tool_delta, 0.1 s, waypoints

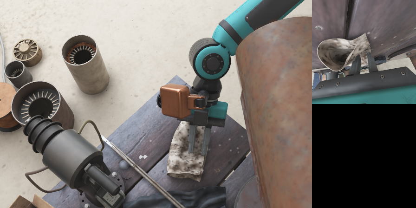R 21 937 327, -14 70 -70, 98 -2 -21, 20. Camera 1555, -8 90 43, 100 9 0

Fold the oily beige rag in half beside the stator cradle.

R501507502500500500509
